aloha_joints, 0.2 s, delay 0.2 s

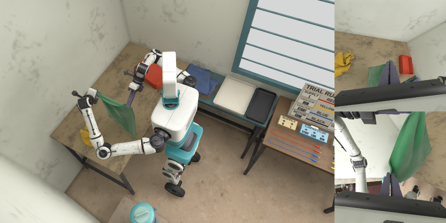R joints 100 17 -53 113 98 -83 98, 324 100 1261, 15 66 -74, 15 -75 -64, 5. L joints 88 37 -45 86 95 -87 -128, 566 107 1259, 36 -63 -69, -11 -76 64, 3. Torso joints 402. Base. Camera -322 742 2596, 26 -45 -85, -90 -43 -4
[1.540, 0.642, -0.794, 1.501, 1.650, -1.526, -2.233, 0.02, 1.750, 0.301, -0.932, 1.980, 1.714, -1.444, 1.706, 0.04, 0.402, 0.000, 0.000, 0.000]

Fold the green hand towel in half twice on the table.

[1.558, 0.631, -0.778, 1.475, 1.655, -1.527, -2.278, 0.00, 1.754, 0.313, -0.905, 1.989, 1.716, -1.421, 1.763, 0.03, 0.402, 0.000, 0.000, 0.000]
